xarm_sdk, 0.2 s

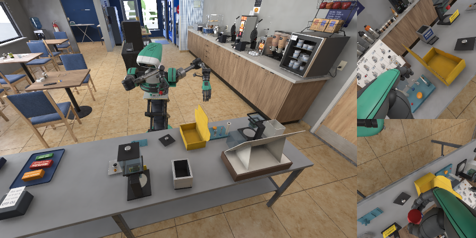R 321 113 312, 82 -36 -45, -4 75 -66, 27, tips 15 25 125, 23 65 125, 6 67 125, -10 43 56, -22 42 51. L 361 500 294, 0 0 -100, -100 0 0, 96, tips 15 26 115, 21 -118 116, 4 -119 117, -12 -120 113, -29 -116 93. Base. Camera 1545 307 963, -79 -2 -61, -2 100 -1
right.set_servo_cartesian([321.4, 113.0, 312.3, -124.5, 36.9, -136.0])
right.set_gripper_position(236)
right.move_thumb(14.6, 24.7, 124.8)
right.move_index(23.4, 65.3, 125.1)
right.move_middle(6.3, 67.4, 125.2)
right.move_ring(-10.4, 42.6, 56.1)
right.move_little(-22.1, 41.8, 50.9)
left.set_servo_cartesian([361.1, 500.0, 294.5, -179.9, 0.0, -89.8])
left.set_gripper_position(850)
left.move_thumb(15.0, 25.8, 115.3)
left.move_index(21.4, -118.3, 116.0)
left.move_middle(4.2, -119.5, 117.2)
left.move_ring(-12.4, -119.8, 113.4)
left.move_little(-28.6, -115.9, 93.5)
base.move(0.0, 0.0, 0.0)

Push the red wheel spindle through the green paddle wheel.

right.set_servo_cartesian([320.3, 125.8, 321.3, -122.7, 36.2, -135.4])
right.set_gripper_position(100)
right.move_thumb(15.5, 41.0, 120.8)
right.move_index(22.9, 59.3, 124.1)
right.move_middle(5.8, 57.8, 122.1)
right.move_ring(-10.1, 42.1, 56.3)
right.move_little(-21.4, 41.3, 51.0)
left.set_servo_cartesian([360.8, 500.0, 294.0, -179.9, 0.0, -89.8])
left.move_thumb(15.0, 26.7, 115.1)
left.move_ring(-12.4, -119.1, 113.5)
left.move_little(-28.6, -116.1, 93.4)
base.move(-0.2, 0.1, 0.0)
